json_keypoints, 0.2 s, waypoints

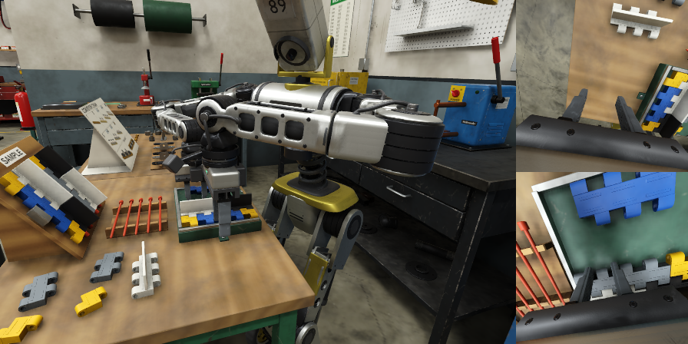R 325 -136 45, 0 0 -100, -91 41 0, 33. L 426 136 131, 0 0 -100, -42 -91 0, 52. Base. Camera 706 540 412, -64 -69 -34, -74 67 2
{"right": {"points": [325.0, -135.5, 165.5, 349.1, -146.5, 45.5, 301.0, -124.9, 45.5]}, "left": {"points": [425.9, 135.3, 251.2, 411.1, 103.1, 131.1, 440.8, 168.1, 131.2]}, "base": [0.0, 0.0, 0.000]}

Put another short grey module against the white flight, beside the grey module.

{"right": {"points": [325.2, -135.4, 165.4, 347.8, -145.7, 45.4, 302.7, -125.4, 45.4]}, "left": {"points": [425.9, 135.4, 251.1, 411.2, 103.2, 131.0, 440.9, 168.2, 131.2]}, "base": [0.1, 0.0, 0.000]}
